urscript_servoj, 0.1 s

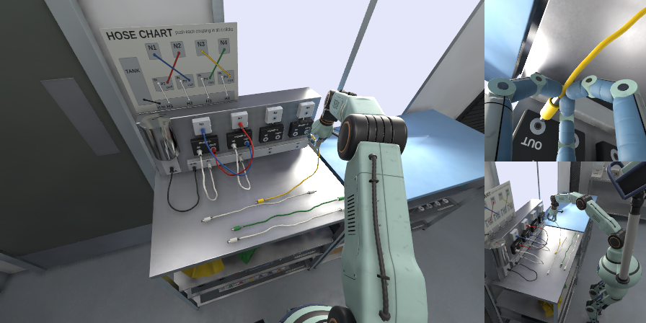R joints 28 53 51 7 59 -122, 628 -330 125, 19 -5 -98, -2 100 -5, 4, tips 0 -13 132, 8 5 132, -5 6 131. Torso joints 291. Base. Head -15 45. Camera 50 189 696, 68 -18 -71, -26 -97 0
servoj([0.4969, 0.9177, 0.8871, 0.1202, 1.0373, -2.1318])
rq_move(248)
set_thumb([0.000, -0.013, 0.132])
set_index([0.008, 0.005, 0.132])
set_middle([-0.005, 0.006, 0.131])
set_torso([0.291])
set_base([0.000, 0.000, 0.0000])
set_head([-0.2618, 0.7843])

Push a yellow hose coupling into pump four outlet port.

servoj([0.4908, 0.9431, 0.8378, 0.1189, 1.0539, -2.1219])
rq_move(255)
set_thumb([0.000, -0.009, 0.131])
set_index([0.005, 0.003, 0.129])
set_middle([-0.003, 0.002, 0.129])
set_head([-0.2637, 0.7841])
